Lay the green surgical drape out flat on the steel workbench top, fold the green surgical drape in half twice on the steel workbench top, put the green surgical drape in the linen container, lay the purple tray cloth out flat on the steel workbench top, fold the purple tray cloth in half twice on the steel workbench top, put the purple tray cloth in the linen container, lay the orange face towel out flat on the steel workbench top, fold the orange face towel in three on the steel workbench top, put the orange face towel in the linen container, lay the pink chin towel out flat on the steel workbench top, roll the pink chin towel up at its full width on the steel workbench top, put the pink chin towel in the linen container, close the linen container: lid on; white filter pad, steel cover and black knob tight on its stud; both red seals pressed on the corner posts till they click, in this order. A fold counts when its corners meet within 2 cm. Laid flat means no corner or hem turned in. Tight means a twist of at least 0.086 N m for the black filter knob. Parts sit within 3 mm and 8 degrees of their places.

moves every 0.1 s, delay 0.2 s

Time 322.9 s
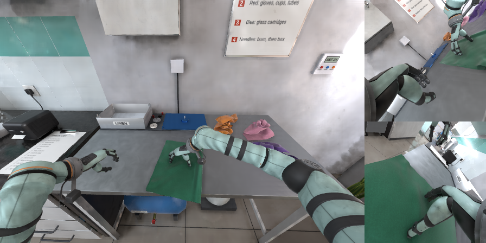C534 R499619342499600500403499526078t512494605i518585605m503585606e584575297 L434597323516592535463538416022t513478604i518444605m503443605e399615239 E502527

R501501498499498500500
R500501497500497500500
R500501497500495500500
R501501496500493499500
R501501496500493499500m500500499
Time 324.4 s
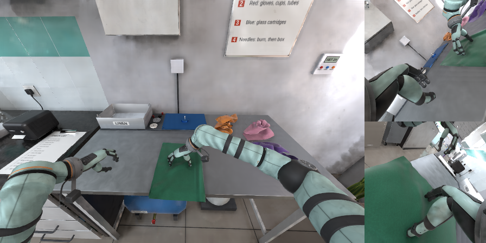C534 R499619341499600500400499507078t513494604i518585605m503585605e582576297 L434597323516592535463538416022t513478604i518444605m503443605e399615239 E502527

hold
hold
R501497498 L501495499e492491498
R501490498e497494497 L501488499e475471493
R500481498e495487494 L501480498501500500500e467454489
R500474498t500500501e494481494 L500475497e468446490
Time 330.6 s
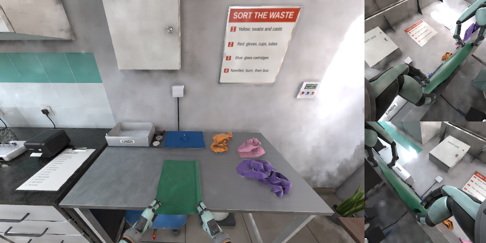C529 R522646317473570567475428565018t513526603i518554605m504557604e586628216 L475646317529570566472572436026t513480604i518442605m503442605e421627210 E502527

Rt500498501i500501501m500499501
Rt500498501
Rt500498501
Ri500499500m500499500
Rt500501500m500499500
Rt500501500 Lt500502500i500497500m500497500
R501500499t500499500i500502500m500501500 L499500499
R501500498t500498500i500503500m500502500 L499501498t500503500i500497500m500497500
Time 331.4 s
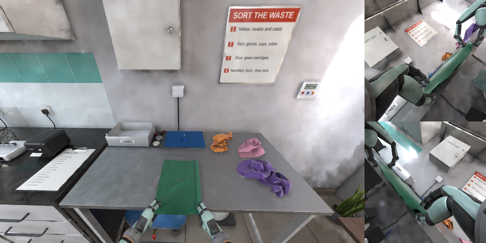C529 R522646317473570567475428565017t513524604i518554605m504555605e586628216 L475646317529570566472572436026t513480604i518442605m503442605e421627210 E502527

R501501498t500491500i500509500m500508500 L499501497t500507500i500493500m500493500
R501501499t500497500i500503500m500502500 L499501499t500503501i500497500m500497500
R499501504t500493500i500507500m500506500 L502500505t500507501i500494500m500494500
R497500510t500498500i500502500m500502500 L505500510t500502500i500498500m500498500
R496500512t500493500i500507500m500507500 L505500511t500503500i500498500m500498500
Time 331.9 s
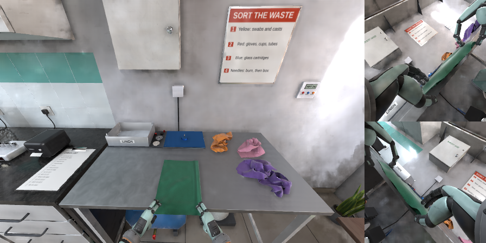C529 R522647316473570567475428565028t513519604i518560605m504559605e586628215 L474647316529570566472572436038t512486604i518435605m503435605e421626209 E502527

R496499511t500501500i500499500m500499500 L504499510t500495500i500503500m500503500
R498497504t500501500 L502498503t500494500i500505500m500505500
R501495496t500506500m500498500 L499496496t500492500i500508500m500508500
R502495492t501512498i500493499m500497499 L498495493m500510500
R502496493t501518496i500490498m500495499 L497495494t500493500i500506500m500507500
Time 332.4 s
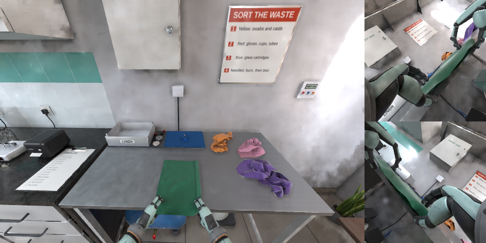C529 R520647320473570567475428565032t513517604i518562605m504561605e585629219 L476647320529570565472572436035t512484605i518436606m503436605e422628213 E502527

R502496496t501517495i500489497m500494498 L498496496t500496500i500506500m500505500
R502497498t501512497i500492498m500494499 L499497497t500495500i500506500m500505500
R501499499t501507498i499494499m500495499 Lt500495500i500505500
Ri499496499 L500499500t500499500i500502500m500501500
Rt500504499i500495499m500497500 Lt501492498i499506498m500503499
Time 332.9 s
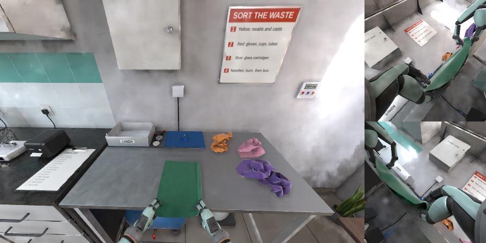C529 R521646318473570567475428565004t514536601i518551603m504554604e586628217 L475646318529570565472572436017t512476605i518447606m503447605e421627211 E502527

Rt500505499i500494499m500497500 Lt501486496i499510497m500505498
Rm500497500 Lt501486495i499510497
Rt501507498i500493498m500496499 Lt501492497i500505498
Rt501508497m500496499 Lt500496498i500503499
Rt501506498i500494498 Lt500499500i500501500m500502500
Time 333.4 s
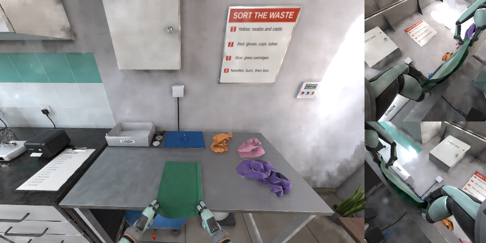C529 R521646318473570567475428565002t514536602i518549604m504551604e586628217 L475646318529570566472572436002t513467602i517453604m503451604e421627211 E502527

Rt500504499i499495499m500498500 Lt500500501m500501500
Rt500503499m500499500 Lt500501500i500500501
Rt500502500i500497499 Lt500501500
Rt500500501i500498499 Lt500501500m500501500
Rt500499501i500499500m500500501 Lt500501501
Rt500498501m500501501 Lt500502501i500499500m500500501
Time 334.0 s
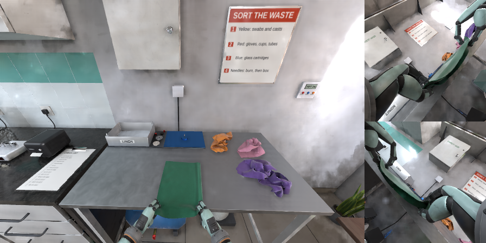C529 R521646318473570567475428565002t514535602i517549604m504550604e586628217 L475646318529570566472572436004t513469603i517453605m503451604e421627211 E502527

Rt500498501i500500501
hold
hold
Rm500499500
hold
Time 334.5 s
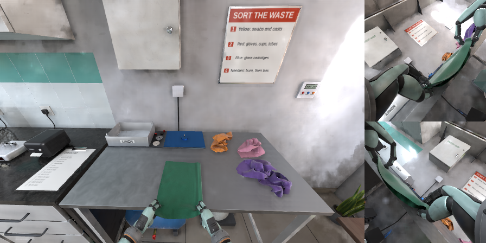C529 R521646318473570567475428565005t513532604i517549605m504550605e586628217 L475646318529570566472572436007t513471604i517452605m503451605e421627211 E502527

R500499499 L500498499t500498500i500502500m500501500
R500499497t500499500 L499498497t500495499i500503499m501502499
R501498496t500498500 L499499496
R501498497 Lt500497499
L500499499t500499500i500501500m500501500
Lt500501500
Rt500503500i500496500m500497500 Lt500498500i500502500
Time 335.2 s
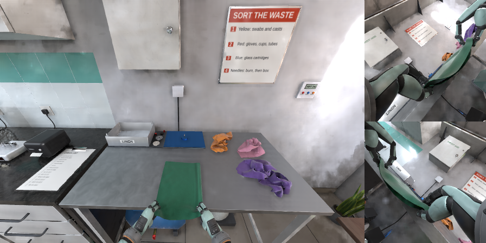C529 R522645317473570567475428565007t513530604i517549605m504549605e586628216 L475646317529570566472572437003t513468604i517453605m504452605e421627210 E502527

Rt500504500i500495500m500496500 Lt500492497i500506498m500504498
Rt500504500i500495500m500496500 Lt501485494i500510496m500506497
Rt500505500i500494500m500495500 Lt501484494i499510496
Rt500506500i500493499m500495500 L500500499
Rt500507500i500492498m500494500
R500500500t500504499i500495499m500497499 Lm500506498
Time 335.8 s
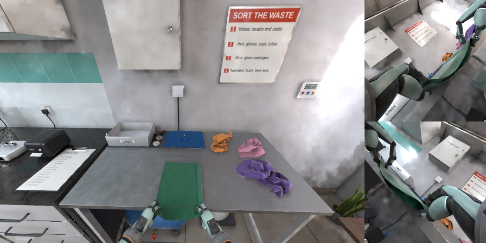C529 R522645317473570567475428565003t513531605i518546606m503547606e586628216 L475646317529569566472572437001t514467603i518454605m503453605e420627210 E502527

Rt500513496i499490497m500494498 Li500511496
Rt501520493i498486495m501492496
Rt502525490i498484493m501490495 L500500501500500500500
Ri498484493 Lm501507497
Lt501485494
hold
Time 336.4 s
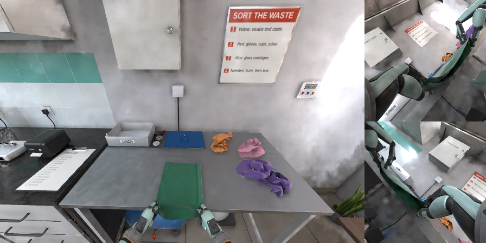C529 R522645317473569567475428565000t513531606i517543606m504545606e586628216 L475646316529569566472572437001t513467604i517454605m503453605e421626210 E502527

hold
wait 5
R500496502498500499500 L500496502498500501500
R500490503496500498500 L500490503496500502500
R500483506494500497500m500492496 L501483505494500502500
R500478508492500497500e520494534 L501477507492500503500
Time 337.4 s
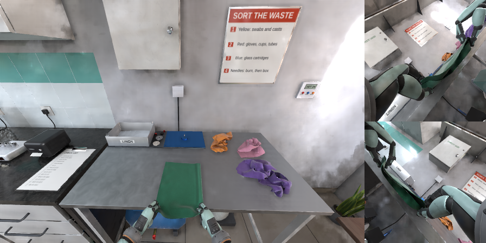C529 R522644317474571566475429566000t513532606i518544606m504543606e587628217 L475644317529571565471571435000t513467604i517454605m504454605e420626211 E502527

R499477509490500497500e515494537 L501476509491500504500i500511495
R499477510490500496500e509495536 L501476510491500504500
R500477513490500496500 L501477513491500504500
R500477515490500496500 L500477515490500505500
R500479517490500496500 L500478517490500505500
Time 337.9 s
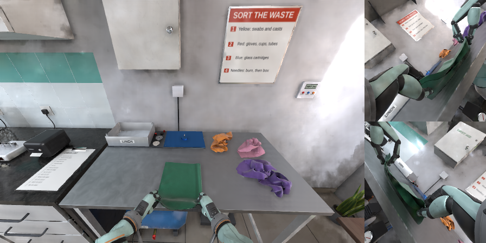C529 R522632322480583552470445578000t513532606i518544606m504543606e596625238 L475632322523583551466556424000t514467604i519454605m504454605e412626227 E502527

R501480519491500496500 L501480519491500504500
R501483519491500497500 L501482520491500504500
R500486520490500497500 L501485520491500505500
R500487521490500496500e492488535 L501487520491500505500
R500487522491500496500 L501487522491500504500
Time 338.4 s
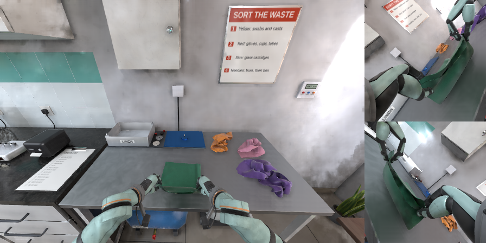C529 R522623332486592535467462586000t513532606i518544606m504543606e591622257 L475623332516592535462539416000t514467604i519455605m504454605e413624250 E502527

R500489523491500497500 L501489524491500504500
R501491524491500497500 L501491524492499504500
R501492524492500496500 L501492524492500504500
R500493523492500496500 L501493523492500504500
R500496522492500497500 L501496522492500504500
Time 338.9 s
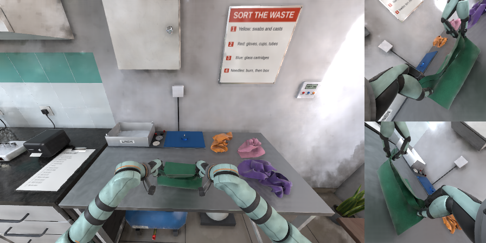C529 R522619344492598520465478591000t513532606i518544606m504543606e587615271 L476619343509597521461523411000t514467604i519455605m504454605e417619267 E502527

R500500521493500498500 L501500521493500504500
R501504521494500497500 L501503521494500503500
R501506521494500497500 L501506520494500503500
R500509521493500498500 L501509520494500503500
R500512520493500498500 L500512520494499503500
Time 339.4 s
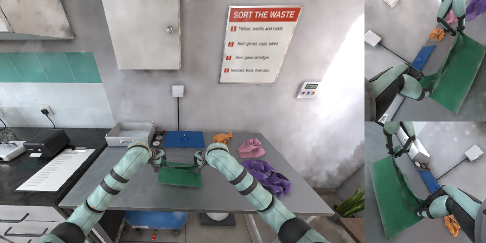C529 R522621356498600506464494593000t513532606i518544606m504543606e581607283 L476619356503600506459506409000t514467604i519455605m504454605e422611281 E502527

R501515520494500497500 L500515520494499503500
R500517519495500497500 L500516519494500503500
R501514514496500498500 L500514514496500502500
R501509508497500498500 L500509509498500502500
R501504502 L500504503
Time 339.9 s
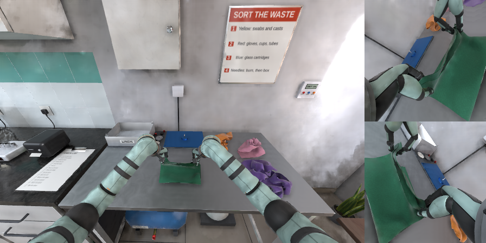C529 R522629367503600492464508593000t513532606i518544606m504543606e574601291 L476628366497600493460492409000t514467604i519455605m504454605e428604289 E502527

hold
L500499498500500500500
hold
hold
R501495497501501500500 L500495497501500500500
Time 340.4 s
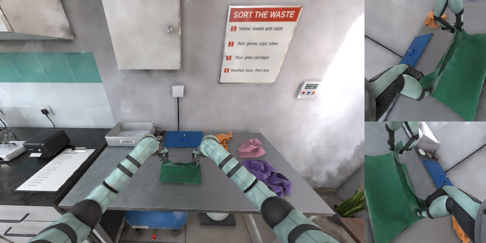C529 R522631369504599491464510593000t513532606i518544606m504543606e572599292 L476630368496600491460490409000t514467604i519455605m504454605e430603291 E502527

R501490494502501501500 L500490494502499499500
R502485489504501502500 L500484489504499498500
R502481485505502502500 L500480485505498498500
R502480483505502502500 L500481483505498498500
R502483482505501501500 L500482482505498498500
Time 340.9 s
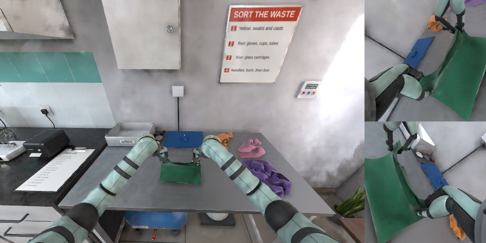C529 R523627366502600495465505594000t513532606i518544606m504543606e575601290 L476625365498600495461495408000t514467604i519455605m504454605e428604289 E502527

R502485482504501501500 L499485481504498498500
R502488481504502502500 L499488481504499498500
R501490478504502502500 L499490479504499499500
R500491475503501501500 L499492476503499499500
R499492473502500501500 L499493473502500499500
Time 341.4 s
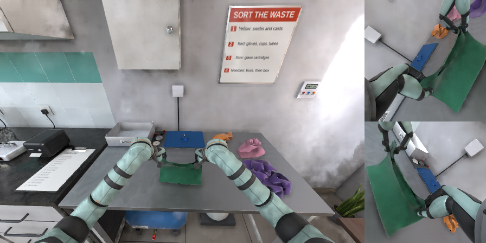C529 R524619356499600505469495595000t513532606i518544606m504542606e580605285 L476617356502600505464505407000t514467604i519455605m504454605e424608284 E502527

R499494474 L499494473
R499497480501499500500 L499497480501500500500
R500500489501499500500 L500500489501500500500
R500504502499500500500 L501504502499500500500
R500508513496500499500 L501508514496500501500
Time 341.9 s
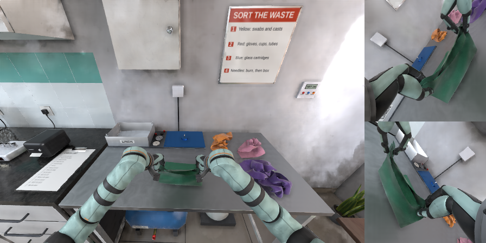C529 R523616345497600509469491594000t513532606i518544606m504542606e583610280 L476615344503600509464510407000t514467604i519455605m504454605e421613277 E502527

R501507519494500498500 L500507520494500502500
R501503521493500498500 L500503523493500503500
R501501522493500497500 L501501524493500503500
R501501522493500497500 L501501523493500503500
R501502520493500498500 L501502521494500503500
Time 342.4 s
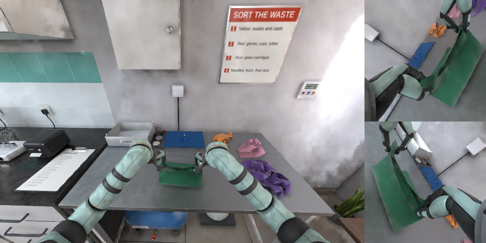C529 R523620354501600498469502595000t513532606i518544606m504542606e580606285 L476619354500600498464498407000t514467604i519455605m504454605e424608284 E502527

R500504518493500498500 L501503520494500503500
R500507518494500498500 L501507519494500503500
R501511518495500498500 L501511517495500502500
R501514516495500498500 L500514516495500502500
R500516515495500498500 L500516515495500503500
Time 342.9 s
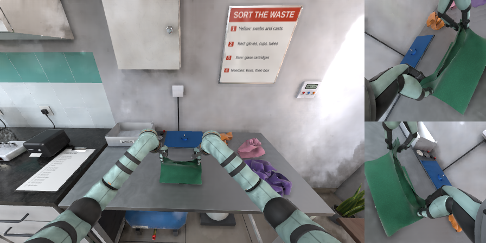C529 R524624364505599485469515594000t513532606i518544606m504542606e574599292 L476622364495599486465485408000t514467604i519455605m504454605e430601292 E502527

R500517514495500498500 L500516514495500503500
R500517512494500497500 L501517513495500502500
R500517511494500497500 L501517511494500502500
R500517510494500498500 L500517509494500503500
R500513506496500498500 L500513506496500503500
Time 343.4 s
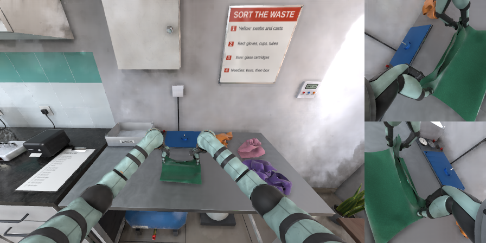C529 R524634372509596474470528591000t513532606i518544606m504542606e566592297 L477632373491596475465473410000t514467604i519455605m504454605e437595298 E502527

R501508503497500499500 L500508503498500502500
L500503500499500501500
R500499498
hold
hold
